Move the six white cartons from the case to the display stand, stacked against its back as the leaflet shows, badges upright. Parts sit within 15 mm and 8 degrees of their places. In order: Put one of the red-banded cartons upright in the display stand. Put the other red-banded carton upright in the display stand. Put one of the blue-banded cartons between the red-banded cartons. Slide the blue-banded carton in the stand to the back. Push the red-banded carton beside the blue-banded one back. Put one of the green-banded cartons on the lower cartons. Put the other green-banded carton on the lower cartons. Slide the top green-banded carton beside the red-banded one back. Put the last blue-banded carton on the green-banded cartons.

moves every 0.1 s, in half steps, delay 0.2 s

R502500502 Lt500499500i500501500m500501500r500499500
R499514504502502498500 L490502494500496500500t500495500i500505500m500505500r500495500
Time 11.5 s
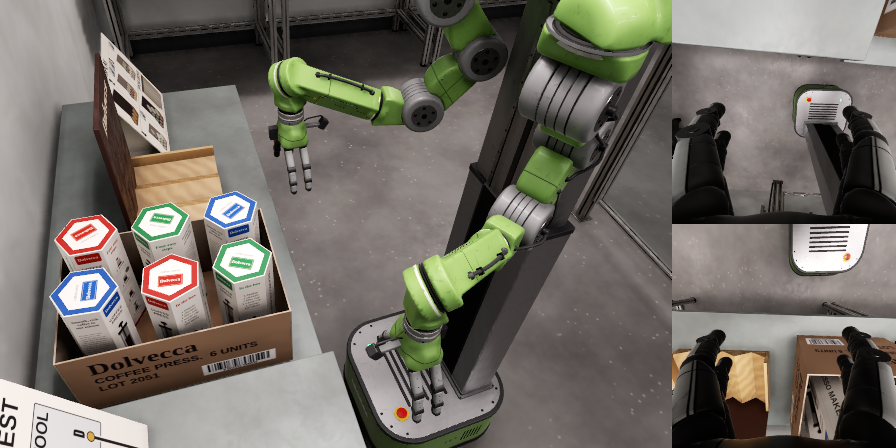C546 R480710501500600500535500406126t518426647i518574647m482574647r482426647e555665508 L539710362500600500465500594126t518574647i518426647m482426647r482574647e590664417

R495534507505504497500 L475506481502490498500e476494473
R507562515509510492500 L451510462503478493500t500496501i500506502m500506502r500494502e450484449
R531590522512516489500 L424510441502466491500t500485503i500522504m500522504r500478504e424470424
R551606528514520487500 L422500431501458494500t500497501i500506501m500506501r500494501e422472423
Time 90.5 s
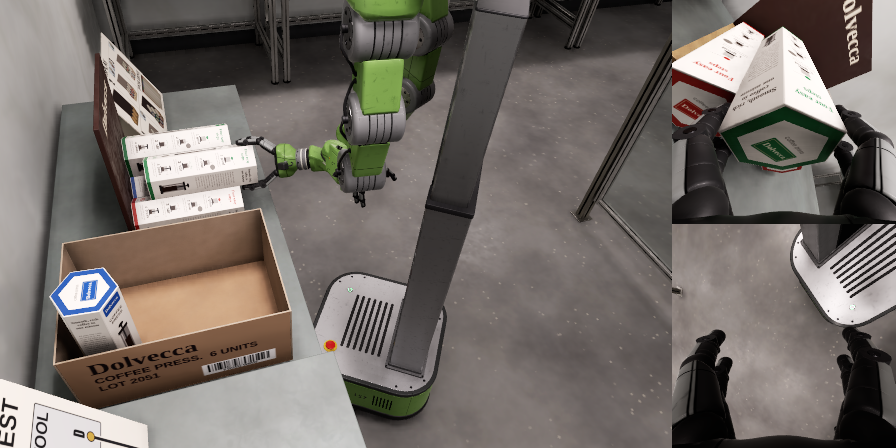C546 R546799585540592499427531439126t518426647i518574647m482574647r482426647e557682552 L445734534401516503487413548115t519565647i518434647m482435647r482564647e520682469

Lt500499500i500502500
hold
hold
hold
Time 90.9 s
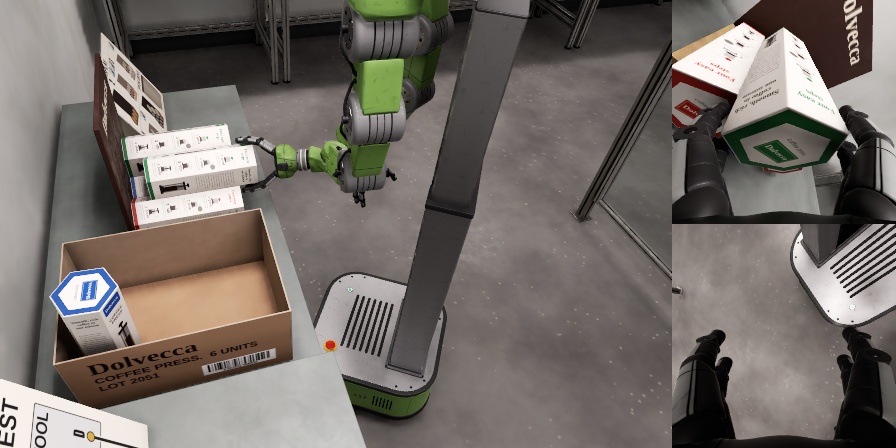C546 R546799585540592499427531439126t518426647i518574647m482574647r482426647e557682552 L445735534401516503487413548121t519568647i518431647m482432647r482568647e520682469

L522498506500500498500
L546498515501500496500r500501500
L559500518501500496500
L560498520
L545486521
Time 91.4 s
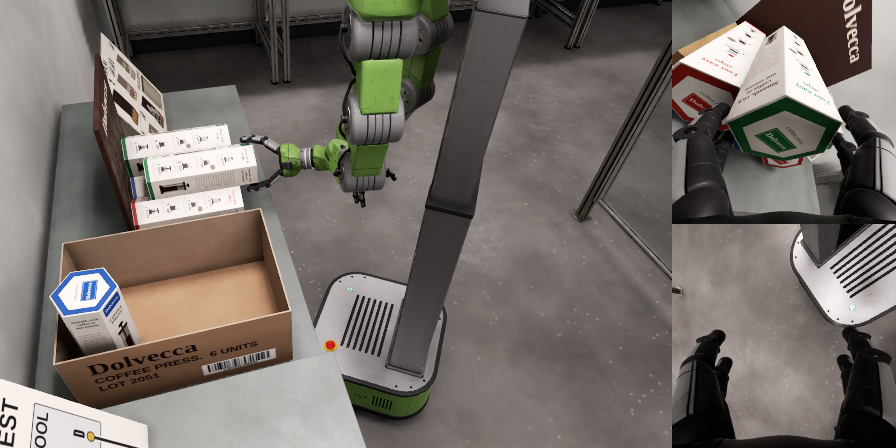C546 R546799585540592499427531439126t518426647i518574647m482574647r482426647e557682552 L451735536402518503486413548121t519568647i518432647m482432647r482568647e521682469

L523474522
L503462522
L490458521
L475470509
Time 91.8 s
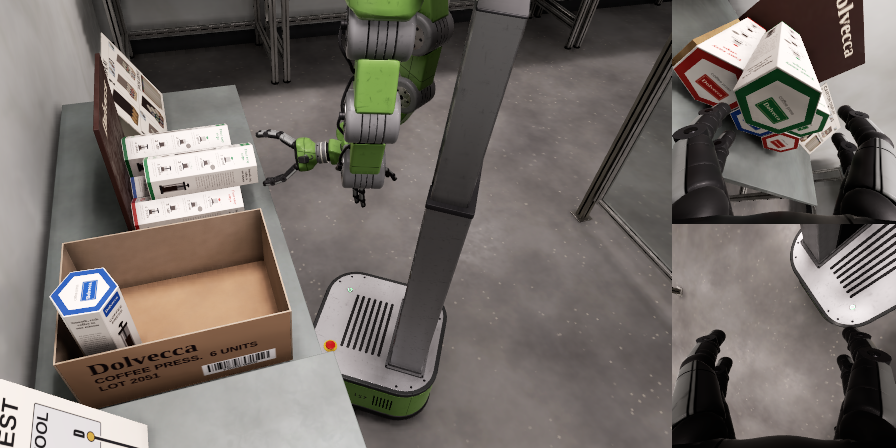C546 R546799585540592499427531439126t518426647i518574647m482574647r482426647e557682552 L459731541402519503485414548121t519568647i518432647m482432647r482569647e521682471

L467484497
L461494488
L458498487
L456500485
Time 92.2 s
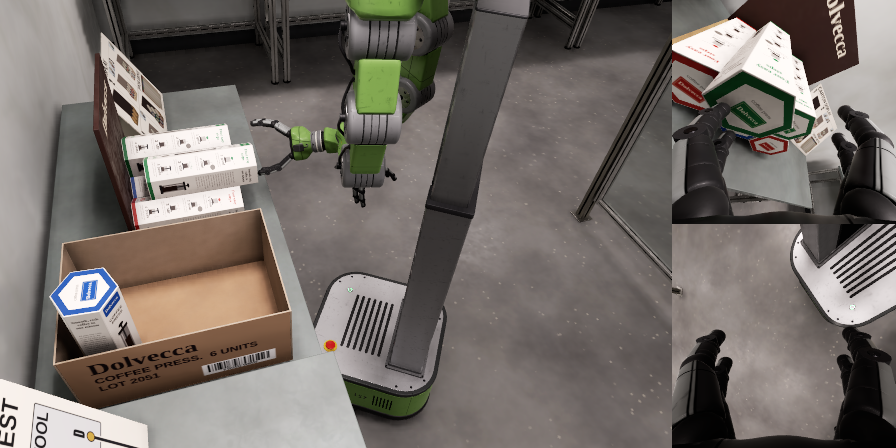C546 R546799585540592498427531439126t518426647i518574647m482574647r482426647e557682552 L453726542402519503485414548121t519568647i518431647m482432647r482569647e521681470

L458500485i500502500
L466500487
L477500491i500503501
L489500494i500503501
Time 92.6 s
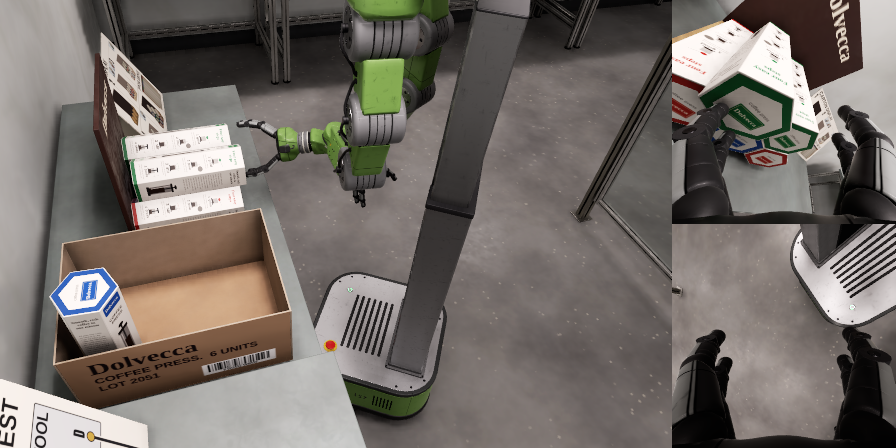C546 R546799585540592499427531439126t518426647i518574647m482574647r482426647e557682552 L444726539402519503485414548122t519568647i518431646m482432647r482569647e520681469

hold
hold
hold
hold
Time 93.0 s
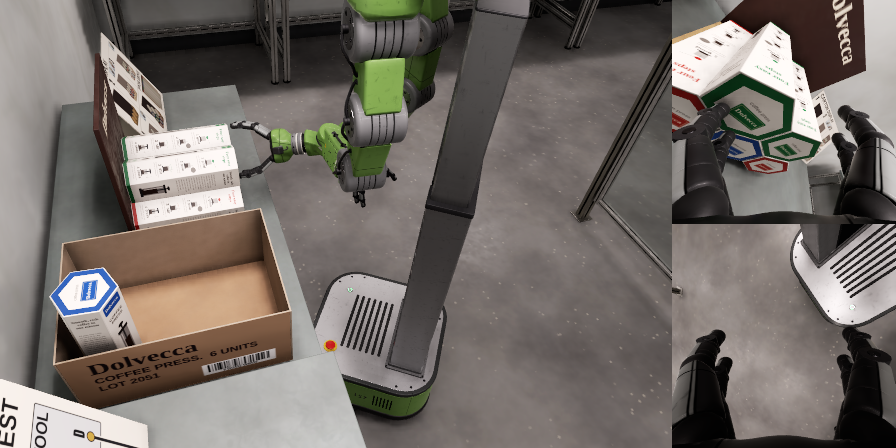C546 R546799585540592499427531439126t518426647i518574647m482574647r482426647e557682552 L442726539402519503485414548121t519568647i518431647m482432647r482569647e520681469

L517498504
L535498509
L537496502497500497500i500501500
L528492490496498491500i500499500
L506482464492498481500
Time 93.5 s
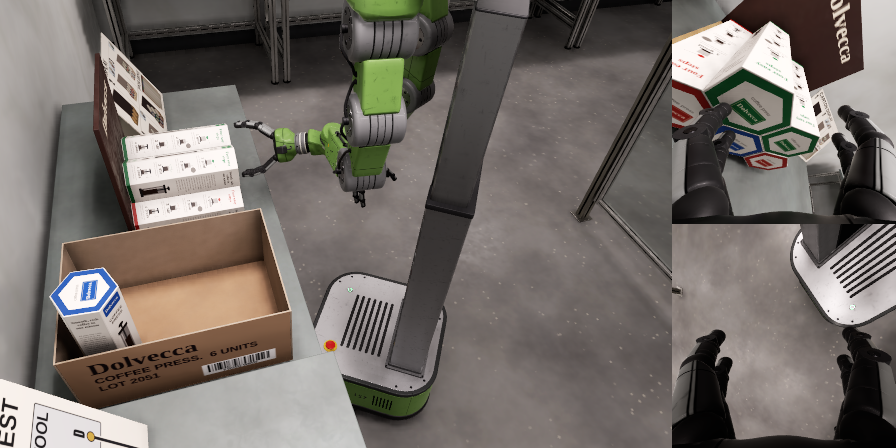C546 R546799585540592499427531439126t518426647i518574647m482574647r482426647e557682552 L447726540402519503485414548119t519568647i518433647m482432647r482569647e521681468

L487474439486498474500
L469466421483496469500
L456460409480496465500
L448458403480500463500
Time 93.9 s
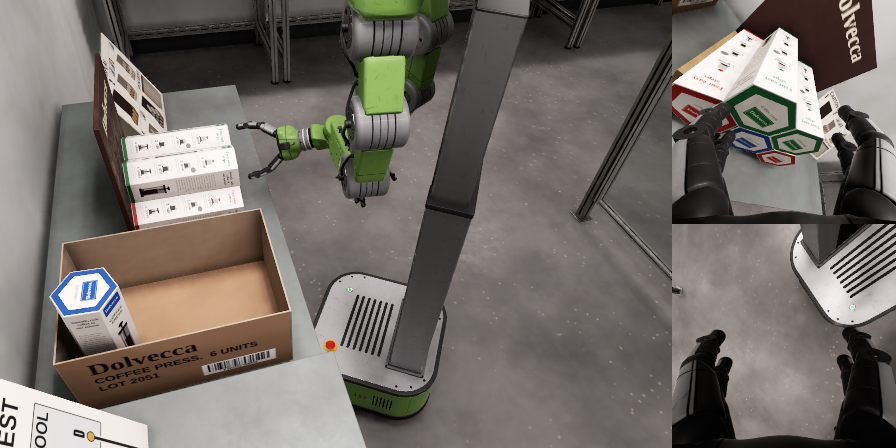C546 R546799585540592498427531439126t518426647i518574647m482574647r482426647e557682552 L447722531406534500471421555120t519568647i518432647m482432647r482569647e523679457

L446460401480502465500
L441460398483502467500
L438460395483502467500
L438462393483504467500
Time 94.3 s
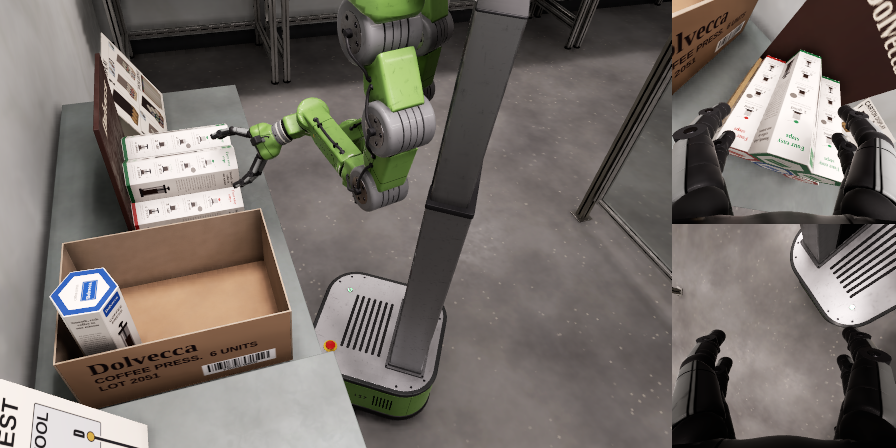C546 R546799585540592499427531439126t518426647i518574647m482574647r482426647e557682552 L436714510419558493453441565120t519568647i518432647m482432647r482569647e532675451

L437466391485506468500
L437470389487508470500
L439472386489510470500
L442474386491512469500
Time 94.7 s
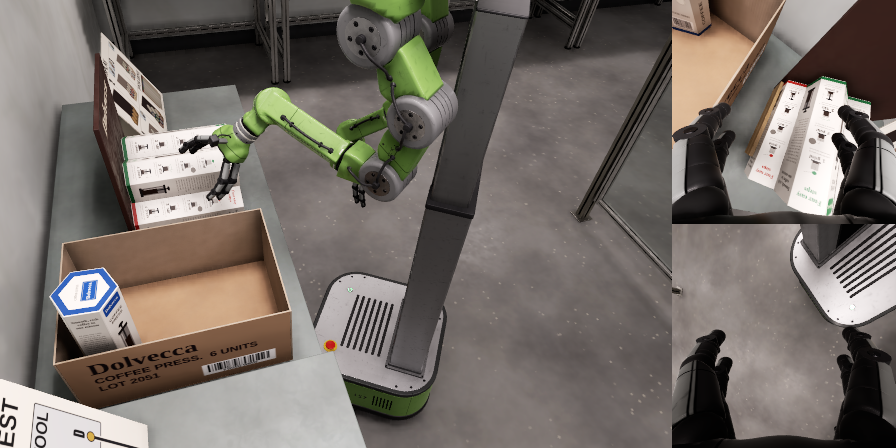C546 R546799585540592499427531439126t518426647i518574647m482574647r482426647e557682552 L421706484436576490444463574120t519568647i518432647m482432647r482569647e531672460

L444474383494514471500
L444474385494516473500
L446474383494518473500
L450474384496518472500
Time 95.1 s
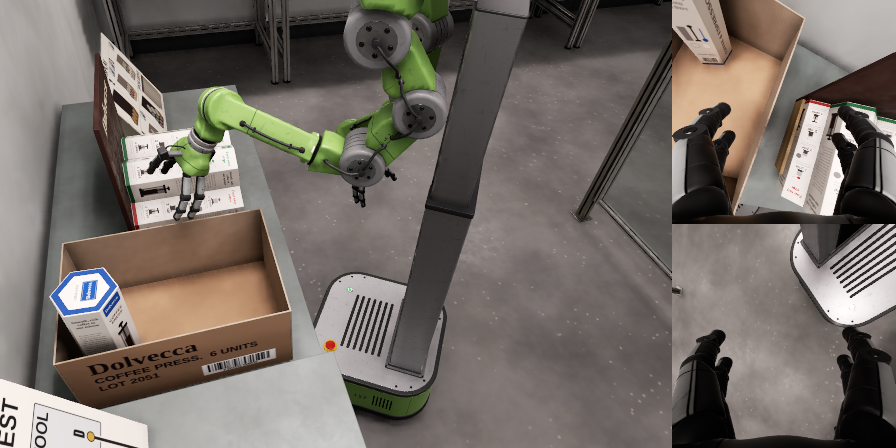C546 R546799585540592499427531439126t518426647i518574647m482574647r482426647e557682552 L409701460453588492446478582120t519568647i518432647m482432647r482569647e512668464

L452472383496518474500
L455472389497518476500
L458472392499518476500
L463476397499518478500
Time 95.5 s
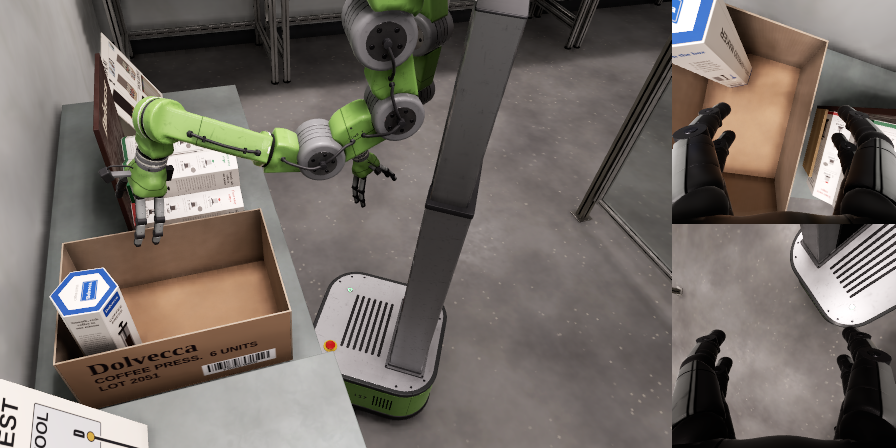C546 R546799585540592499427531439126t518426647i518574647m482574647r482426647e557682552 L399696435470595496455490589120t519568647i518432647m482432647r482569647e489658456

L466476399499518478500
L470480400499520478500
L473480402500520480500
L480482416498516482500
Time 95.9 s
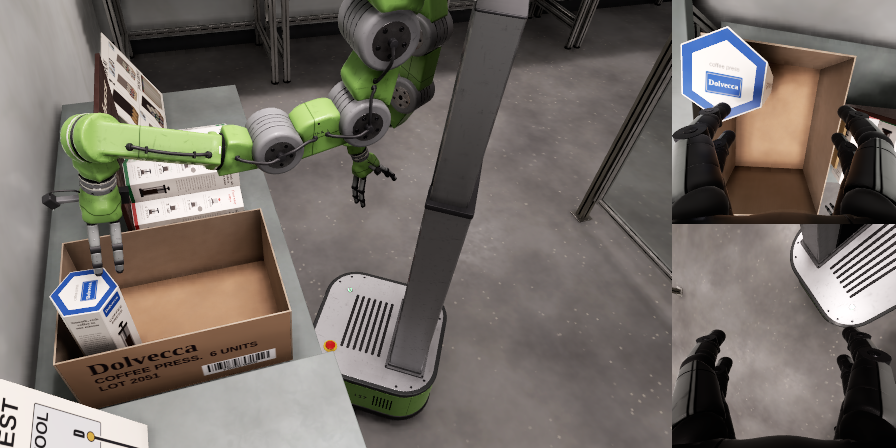C546 R546799585540592499427531439126t518426647i518574647m482574647r482426647e557682552 L392692416485599500465495594120t519568647i518432647m482432647r482569647e469642442

L488486435497514486500
L495490460498510492500
L500492480497506497500
L501494494
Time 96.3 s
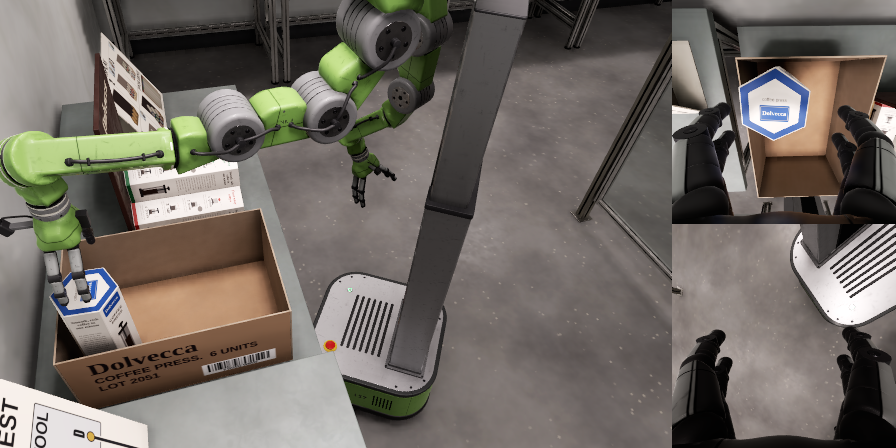C546 R546799585540592499427531439126t518426647i518574647m482574647r482426647e557682552 L388689399499600501476499597120t519568647i518432647m482432647r482569647e458628432

hold
hold
L502500502
hold
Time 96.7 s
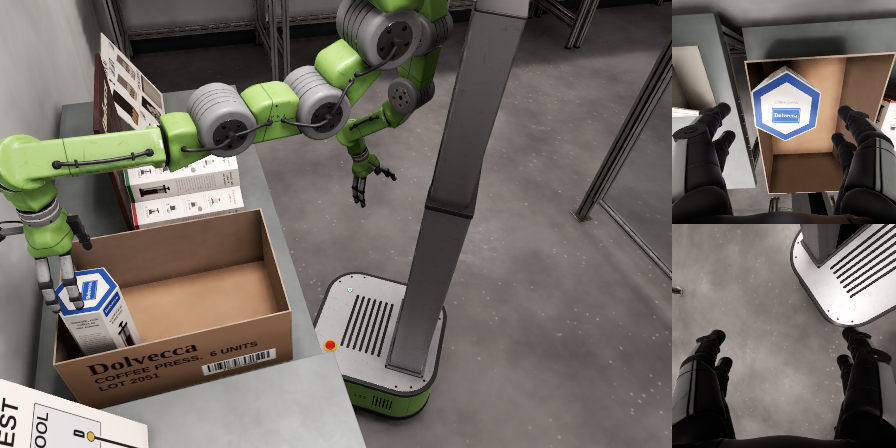C546 R546799585540592499427531439126t518426647i518574647m482574647r482426647e557682552 L388689397500600500478500598120t519568647i518432647m482432647r482569647e457627432

hold
L503496503
L503496505
hold
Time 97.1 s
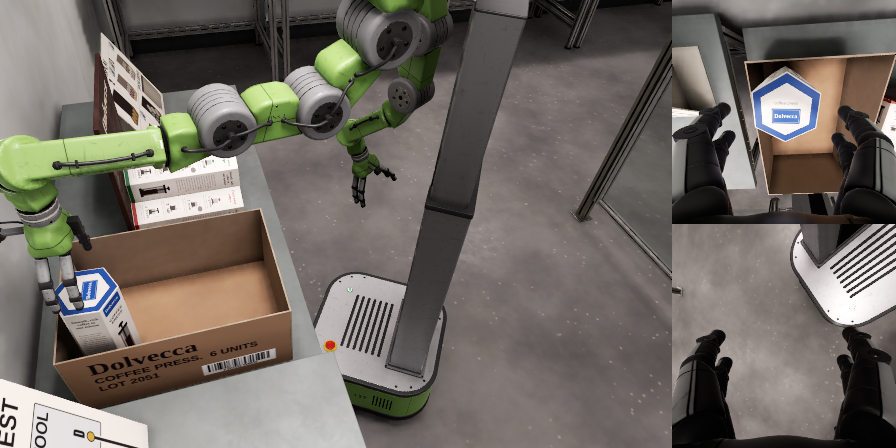C546 R546799585540592499427531439126t518426647i518574647m482574647r482426647e557682552 L387689397500600500478500598120t519568647i518432647m482432647r482569647e457627432

hold
hold
L506518501502500500500
L509538502
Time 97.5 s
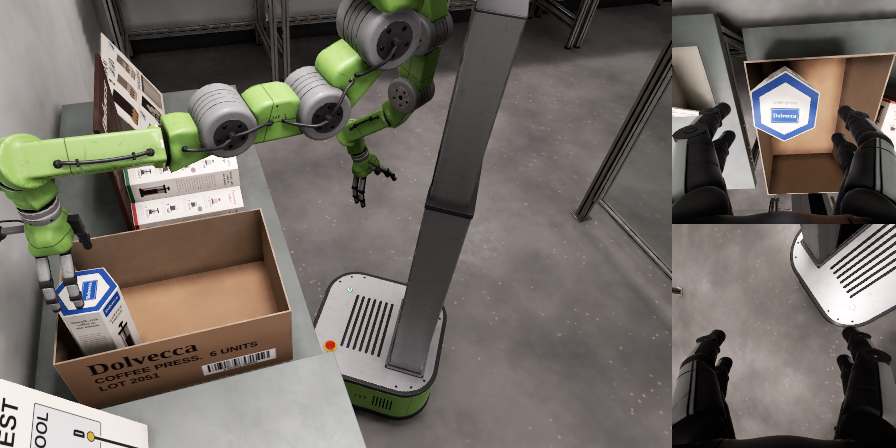C546 R546799585540592499427531439126t518426647i518574647m482574647r482426647e557682552 L387689397499600500478500598120t519568647i518432647m482432647r482569647e457627432

L507552503
L504560501500498500500t500497500i500502500m500502500r500499500
L502562502t500492500i500507500m500507500r500493500
L502556502t500488500i500511500m500511500r500489500
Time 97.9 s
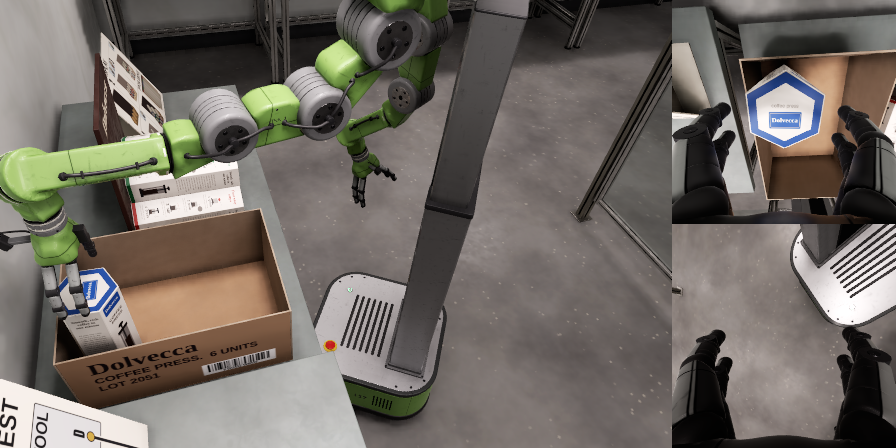C546 R546799585540592499427531439126t518426647i518574647m482574647r482426647e557682552 L388698397500600501478499598120t519568647i518432647m482432647r482569647e457632432

L503542503i500511499m500510499r500490499
L504528501t500502500i500510499m500510499r500490499
L504512501t500500501i500506501m500505501r500495501
L504506501t500488502i500521502m500520502r500478502
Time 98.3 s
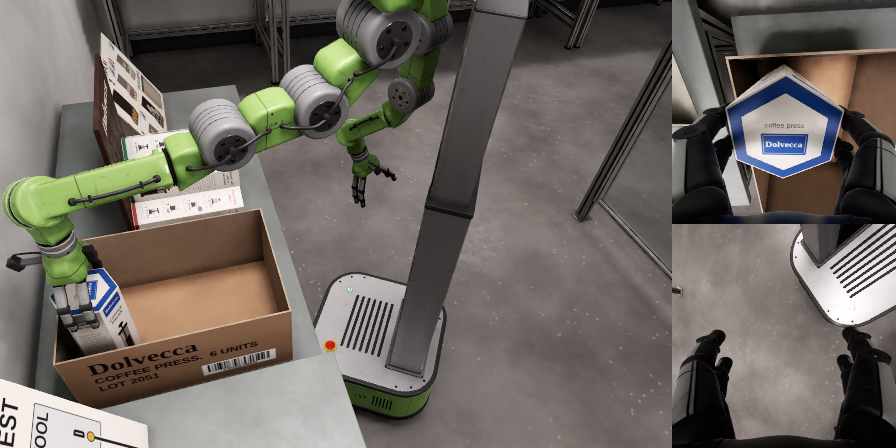C546 R546799585540592499427531439126t518426647i518574647m482574647r482426647e557682552 L388709398500600501477499597104t519560646i518440646m482440646r482560646e456635431

Lt500475502i500534501m500534501r500462501
Lt500472501i500540499m500539499r500458499
L502500502t500474501i500539498m500539498
L502482502
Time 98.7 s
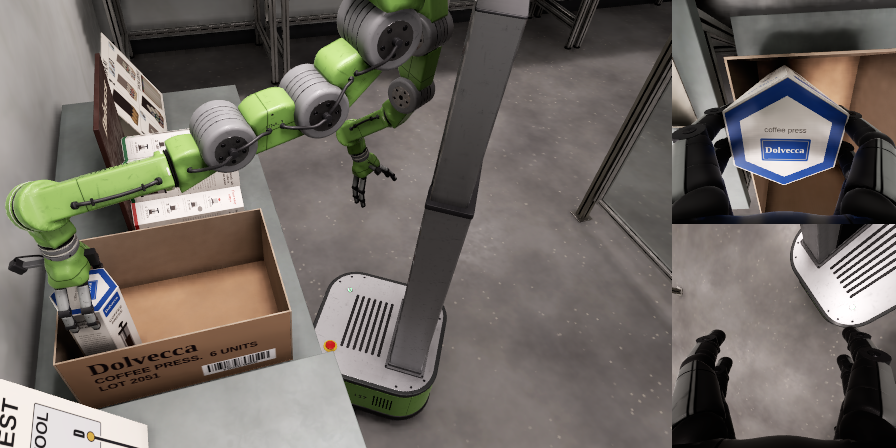C546 R546799585540592499427531439126t518426647i518574647m482574647r482426647e557682552 L388709397500600500477499597100t519559647i518443647m482443647r482559647e456635431

L502460502500502500500i500540497r500460498
L502430500498502500500
L505414503
L509412512498498498500
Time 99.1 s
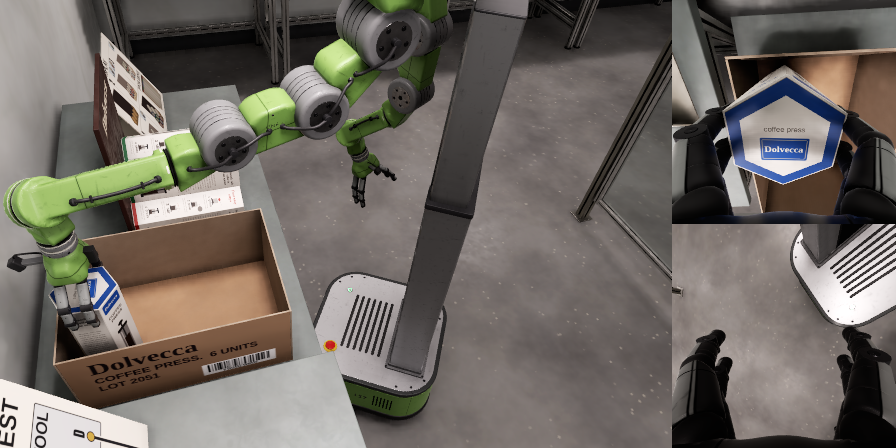C546 R546799585540592499427531439126t518426647i518574647m482574647r482426647e557682552 L388705397500600500478500598099t519558648i518443647m482443647r482558647e457634432

L513424524
L523438548495494495500
L530448573490490494500
L535456603482488500500
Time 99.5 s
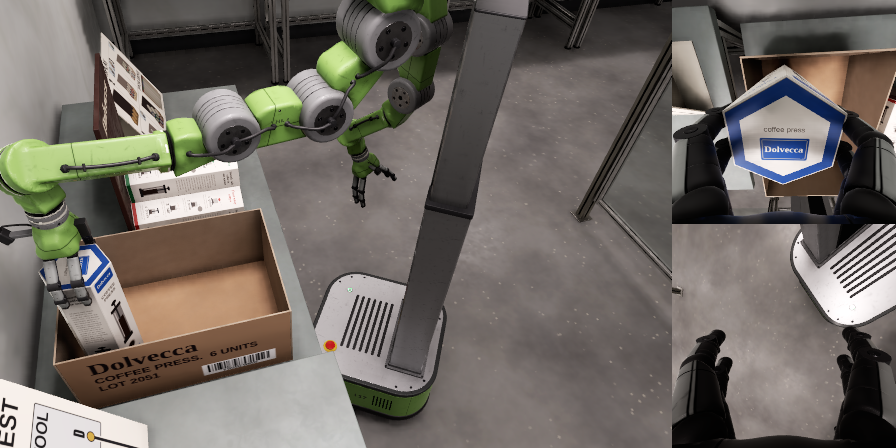C546 R546799585540592499427531439126t518426647i518574647m482574647r482426647e557682552 L390689400501600498477502597099t519558648i518443647m482443647r482558647e460630436

L539458623473486510500
L543462632469486517500
L545466631465486520500
L547472631464486522500
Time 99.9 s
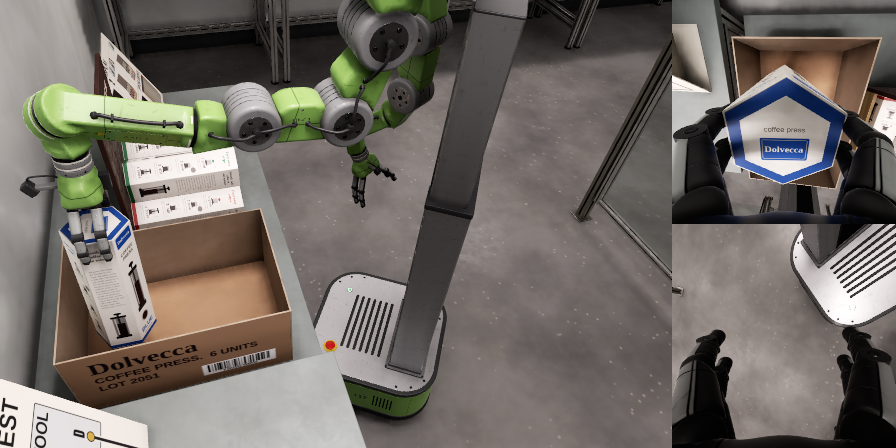C546 R546799585540592499427531439126t518426647i518574647m482574647r482426647e557682552 L397681422497598483467516593099t519558648i518443647m482443647r482558647e474639454

L547478631464488524500
L549484631465490526500
L552486628465490528500
L556490625466494532500
